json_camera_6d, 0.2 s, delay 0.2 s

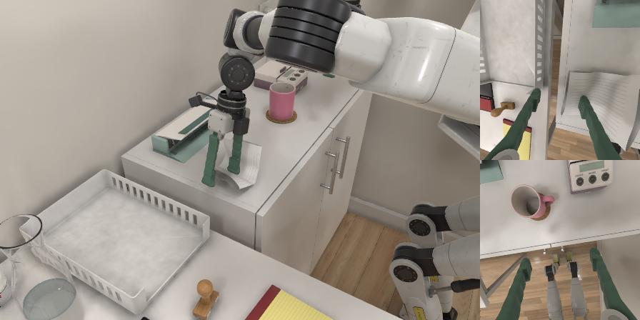R 285 -277 1186, 0 80 60, 52 -51 68, 124. L -43 32 976, -14 89 43, 58 -27 76, 83. Camera 1469, 0 -80 -60
{"right": {"position": [0.285, -0.277, 1.186], "rotation": [-0.852, -0.314, 0.418, 0.523, -0.508, 0.684], "gripper": 0.124}, "left": {"position": [-0.043, 0.032, 0.976], "rotation": [-0.800, -0.359, 0.481, 0.583, -0.275, 0.765], "gripper": 0.083}}

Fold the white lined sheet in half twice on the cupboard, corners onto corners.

{"right": {"position": [0.285, -0.277, 1.186], "rotation": [-0.852, -0.314, 0.418, 0.523, -0.509, 0.684], "gripper": 0.124}, "left": {"position": [-0.057, 0.064, 0.979], "rotation": [-0.800, -0.362, 0.479, 0.590, -0.331, 0.737], "gripper": 0.083}}
